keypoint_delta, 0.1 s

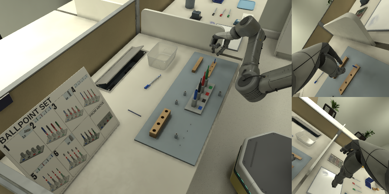R 478 448 1380, 0 100 0, -89 0 46, 104, tips 9 -10 133, 25 112 135, 7 113 135, -11 113 131. L 390 764 1168, -20 97 -9, 68 7 -73, 4, tips 16 -36 134, 17 -65 136, 7 -47 80, -11 -44 72. Base. Camera 865, 0 69 73, 100 -1 0

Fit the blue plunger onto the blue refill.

R499500499501500501501500501 L504524507496500506502500500t500500500i500500500m500500499r500500500 B500500500
